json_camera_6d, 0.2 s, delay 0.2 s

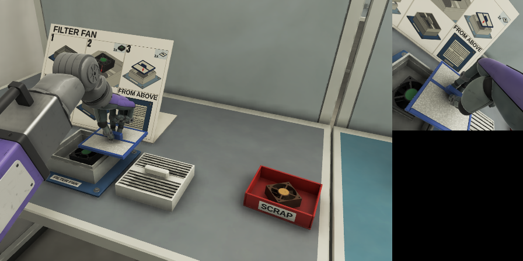R -204 6 808, -3 86 52, 35 -47 81, 7, tips 15 36 121, 24 59 122, 6 59 122, -8 28 64, -17 31 56. Base. Camera 514, 5 -86 -50
{"arm": {"position": [-0.204, 0.006, 0.808], "rotation": [-0.936, -0.207, 0.285, 0.350, -0.475, 0.807], "gripper": 0.007, "thumb": [0.015, 0.036, 0.121], "index": [0.024, 0.059, 0.122], "middle": [0.006, 0.059, 0.122], "ring": [-0.008, 0.028, 0.064], "little": [-0.017, 0.031, 0.056]}, "base": [0.000, 0.000, 0.000]}

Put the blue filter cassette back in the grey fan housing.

{"arm": {"position": [-0.272, 0.007, 0.802], "rotation": [-0.937, -0.210, 0.281, 0.349, -0.472, 0.810], "gripper": 0.000, "thumb": [0.017, 0.047, 0.118], "index": [0.023, 0.055, 0.121], "middle": [0.006, 0.054, 0.120], "ring": [-0.008, 0.029, 0.063], "little": [-0.016, 0.031, 0.057]}, "base": [0.000, 0.000, 0.000]}
